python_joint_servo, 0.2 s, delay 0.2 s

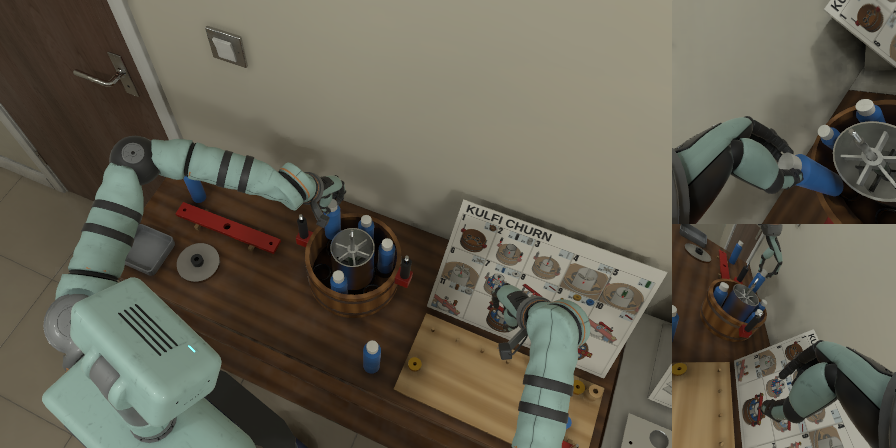R joints 66 73 -40 81 131 -88 -6, 559 -318 290, 0 0 -100, 59 81 0, 20, tips 13 16 105, 13 62 105, 6 37 62. L joints 104 52 -95 95 87 -70 94, 588 112 230, 0 0 -100, -100 2 0, 17, tips 13 -25 105, 17 -55 105, 3 -55 105. Torso joints 266. Base. Camera 64 -359 1352, 38 33 -86, 61 -79 -4
right.servo_j([1.160, 1.266, -0.695, 1.421, 2.282, -1.533, -0.105])
right.gripper.move(0.020)
right.move_thumb(0.013, 0.016, 0.105)
right.move_index(0.013, 0.062, 0.105)
right.move_middle(0.006, 0.037, 0.062)
left.servo_j([1.817, 0.903, -1.661, 1.663, 1.523, -1.216, 1.647])
left.gripper.move(0.017)
left.move_thumb(0.013, -0.025, 0.105)
left.move_index(0.017, -0.055, 0.105)
left.move_middle(0.003, -0.055, 0.105)
torso.move(0.266)
base.move(0.000, 0.000, 0.000)

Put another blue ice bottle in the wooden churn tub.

right.servo_j([1.157, 1.265, -0.695, 1.421, 2.281, -1.531, -0.107])
right.move_middle(0.005, 0.036, 0.062)
left.servo_j([1.723, 0.869, -1.681, 1.658, 1.385, -1.162, 1.701])
left.gripper.move(0.002)
left.move_thumb(0.014, -0.042, 0.099)
left.move_index(0.018, -0.043, 0.101)
left.move_middle(0.003, -0.048, 0.102)
torso.move(0.267)
